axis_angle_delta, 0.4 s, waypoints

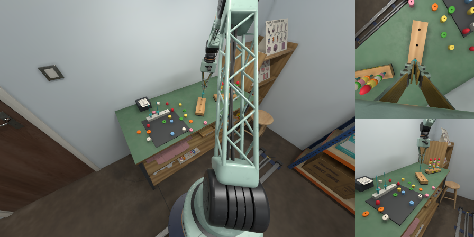R 742 -567 185, 0 1 -100, 71 71 0, 4. Camera 48 167 785, 59 -37 -72, -54 -84 0

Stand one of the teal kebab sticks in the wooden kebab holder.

position: 0.0 -0.1 -1.2; rotation: -0.96 -0.30 0.00 0.8; gripper: 0.0
